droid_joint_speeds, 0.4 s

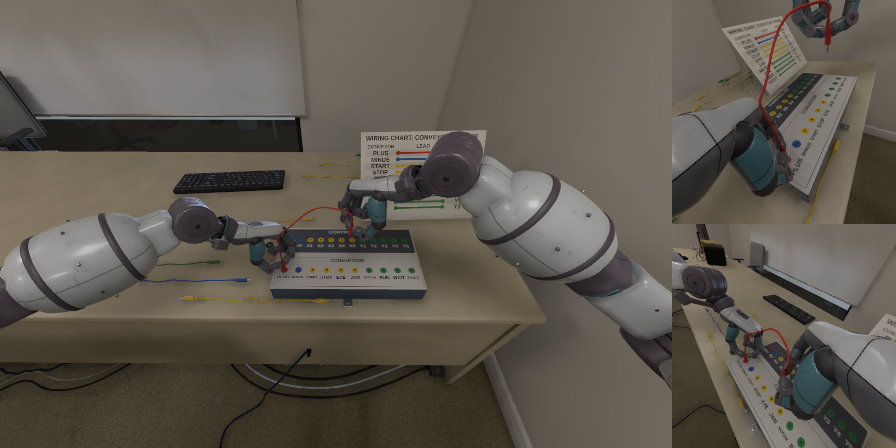R joints 75 45 -44 123 68 -72 35, 613 -38 215, -20 31 -93, 83 56 0, 0, tips 25 44 133, 27 69 135, 8 56 79. L joints 76 60 -63 114 82 -46 9, 620 143 74, -21 -29 -93, -75 66 -3, 0, tips 24 -44 133, 28 -69 135, 9 -56 78. Torso joints 412. Base. Head 0 45. Camera 225 0 626, 71 0 -71, 0 -100 0

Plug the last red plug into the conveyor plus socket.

[0.00, 0.00, 0.00, 0.00, 0.00, 0.00, 0.00, 1.00, 0.000, 0.000, 0.000, 0.000, 0.000, 0.000, 0.000, 0.000, 0.000, -0.03, -0.01, -0.01, -0.02, -0.02, 0.03, -0.02, 1.00, 0.002, -0.001, 0.000, 0.000, 0.000, 0.000, 0.000, 0.000, 0.000, 0.000, 0.000, 0.000, 0.000, 0.00, 0.00]
